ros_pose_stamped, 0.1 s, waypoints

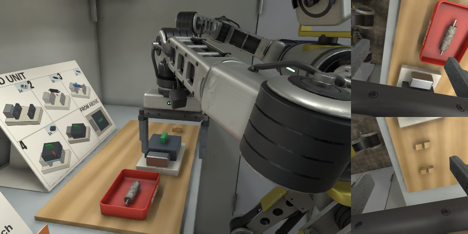R 395 -91 193, 0 0 -100, 100 0 0, 110. L 380 219 143, 0 0 -100, 100 0 0, 110. Base. Camera 308 673 376, 14 -93 -33, -99 -16 3
right_pose: {position: {x: 0.3948, y: -0.0908, z: 0.1925}, orientation: {x: 0.708, y: 0.707, z: 0.000, w: 0.001}}
right_gripper: {position: 0.1100}
left_pose: {position: {x: 0.3804, y: 0.2187, z: 0.1432}, orientation: {x: 0.707, y: 0.707, z: 0.000, w: 0.001}}
left_gripper: {position: 0.1097}
base: {forward: 0.0000, left: 0.0000, turn_left: 0.000}

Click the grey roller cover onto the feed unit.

finished: true
